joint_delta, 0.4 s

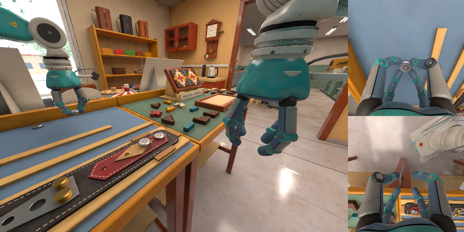R joints 77 37 -64 115 85 -98 -15, 366 -84 944, 0 0 -100, -28 96 0, 40, tips 0 -27 123, 27 0 123, 0 27 123, -27 0 123. L joints 68 79 -70 95 -86 81 -45, 468 424 926, 0 0 -100, 24 -97 0, 26, tips 0 20 123, 21 0 123, 0 -19 124, -18 0 123. Torso joints 430. Base. Camera 168 18 1059, 91 18 -38, 19 -98 0

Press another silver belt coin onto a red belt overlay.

R501500501500501499500501t500500501i500500500m500501500r500500500 L516471507660477511692485t500498499i497500499m500504498r503500499
